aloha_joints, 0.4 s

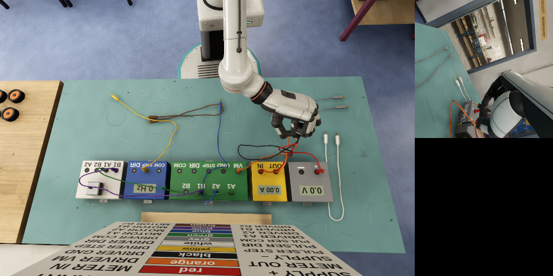R joints 2 34 91 -79 -61 43, 788 174 128, 58 25 -77, 3 94 33, 0, tips 24 53 155, 26 77 157, 9 64 88, -15 61 79, -32 60 72. Torso joints 495. Base. Camera 983 -98 774, -32 -2 -95, 7 100 -5
[0.034, 0.602, 1.584, -1.387, -1.057, 0.752, 0.00, 0.024, 0.053, 0.155, 0.026, 0.077, 0.157, 0.009, 0.064, 0.088, -0.015, 0.061, 0.079, -0.032, 0.060, 0.072, 0.495, 0.000, 0.000, 0.000]

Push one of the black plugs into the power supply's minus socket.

[0.023, 0.611, 1.610, -1.254, -1.043, 0.444, 0.00, 0.025, 0.059, 0.152, 0.027, 0.071, 0.154, 0.009, 0.064, 0.089, -0.014, 0.062, 0.080, -0.031, 0.059, 0.072, 0.495, 0.000, 0.000, 0.000]
